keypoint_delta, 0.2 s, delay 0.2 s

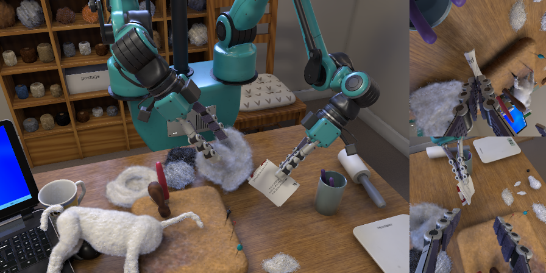R 26 469 626, 60 80 -3, -23 13 -97, 60. L 189 582 665, -61 76 -21, -11 -34 -93, 2. Camera 704, 0 58 81, 100 0 0

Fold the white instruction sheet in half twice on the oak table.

R429477504503515478401535479 L491530537511499475522505457
